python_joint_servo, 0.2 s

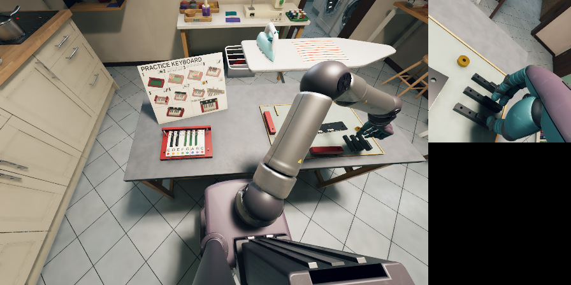R joints 32 51 -49 79 29 30 12, 323 -588 95, -3 -2 -100, -2 -100 2, 23, tips 15 28 125, 24 66 126, 7 66 125, -10 40 66, -22 39 59. Torso joints 578. Base. Head -4 60. Camera 8 146 667, 50 -4 -87, -8 -100 0
arm.servo_j([0.566, 0.891, -0.853, 1.374, 0.507, 0.526, 0.215])
arm.gripper.move(0.023)
arm.move_thumb(0.015, 0.028, 0.125)
arm.move_index(0.024, 0.066, 0.126)
arm.move_middle(0.007, 0.066, 0.125)
arm.move_ring(-0.010, 0.040, 0.066)
arm.move_little(-0.022, 0.039, 0.059)
torso.move(0.578)
base.move(0.000, 0.000, 0.000)
head.move(-0.077, 1.048)

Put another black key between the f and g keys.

arm.servo_j([0.749, 1.004, -0.788, 1.119, 0.539, 0.596, 0.196])
arm.move_middle(0.007, 0.065, 0.125)
arm.move_little(-0.021, 0.039, 0.059)
